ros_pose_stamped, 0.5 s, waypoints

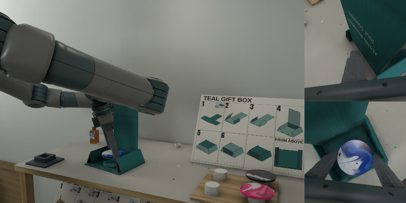R 568 30 55, 22 -10 -97, -41 -91 0, 94. L 666 58 42, -16 -69 -71, -97 22 0, 0. Base. Camera -81 -884 421, 68 72 -15, 73 -69 -1
right_pose: {position: {x: 0.5677, y: 0.0299, z: 0.0548}, orientation: {x: 0.970, y: -0.210, z: 0.121, w: 0.026}}
right_gripper: {position: 0.0935}
left_pose: {position: {x: 0.6664, y: 0.0584, z: 0.0415}, orientation: {x: 0.576, y: -0.722, z: 0.239, w: 0.299}}
left_gripper: {position: 0.0000}
base: {forward: 0.0000, left: 0.0000, turn_left: 0.000}

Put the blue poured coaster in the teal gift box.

right_pose: {position: {x: 0.5641, y: 0.0287, z: 0.0214}, orientation: {x: 0.970, y: -0.210, z: 0.120, w: 0.026}}
right_gripper: {position: 0.0846}
left_pose: {position: {x: 0.6664, y: 0.0583, z: 0.0417}, orientation: {x: 0.576, y: -0.723, z: 0.239, w: 0.299}}
left_gripper: {position: 0.0004}
